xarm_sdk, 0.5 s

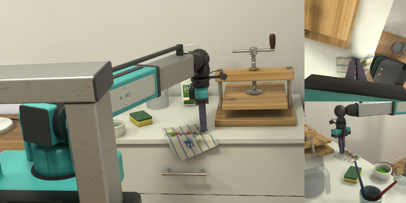R 716 -282 834, 0 0 -100, -99 -13 0, 5. Camera -1041 -493 1565, 92 21 -33, 19 -98 -9
arm.set_servo_cartesian([715.8, -281.9, 833.5, 179.8, -0.2, -82.4])
arm.set_gripper_position(36)

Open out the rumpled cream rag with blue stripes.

arm.set_servo_cartesian([772.0, -276.8, 831.5, 180.0, -0.1, -83.5])
arm.set_gripper_position(51)
